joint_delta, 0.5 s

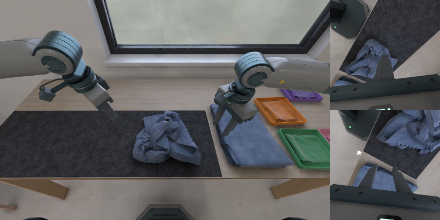R joints 88 51 -85 135 -89 93 -27, 436 -220 201, 0 0 -100, 93 36 0, 48. L joints 96 52 -84 137 94 -87 42, 449 192 258, 13 -12 -98, 69 72 0, 0. Torso joints 733. Base. Head 0 49. Camera 133 0 655, 66 0 -75, 0 -100 0

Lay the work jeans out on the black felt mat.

R441554512501504421641500 L500500500500500500500501 B500500500
